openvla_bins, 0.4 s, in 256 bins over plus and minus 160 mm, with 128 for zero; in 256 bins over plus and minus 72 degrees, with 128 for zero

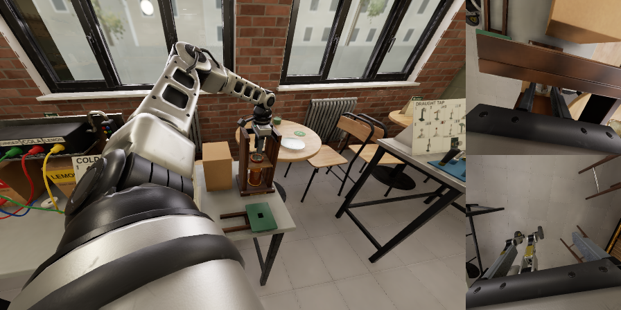R 397 335 -16, 0 81 58, 50 50 -71, 110. L 110 -31 671, 0 80 60, -15 -60 79, 30. Base. Head 60 35. Camera 588, 0 -81 -58

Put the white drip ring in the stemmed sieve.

128 128 128 128 128 128 255 128 122 123 128 128 128 69 128 128 128 128 128
